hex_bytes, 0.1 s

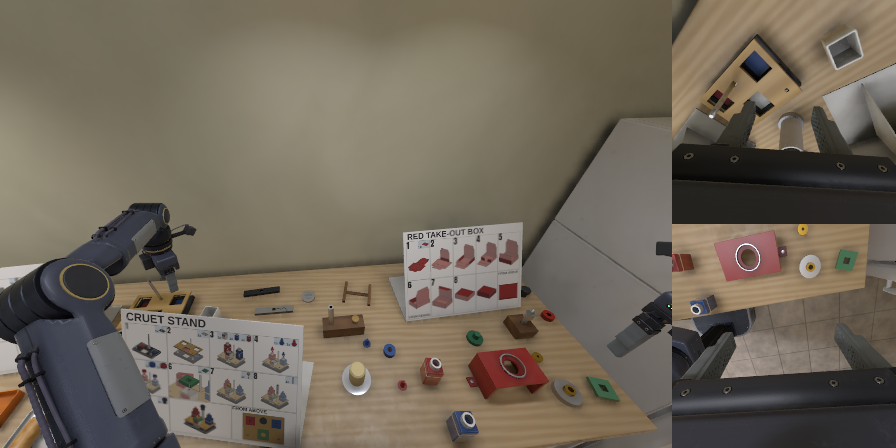R 531 405 200, 0 100 0, 100 0 1, 110. L -500 567 476, -13 99 -11, 75 3 -66, 61. Base. Camera 743, 0 60 80, 100 0 0

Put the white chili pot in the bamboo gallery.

80080080080080080000085A90682D7D985C6C8713800800800
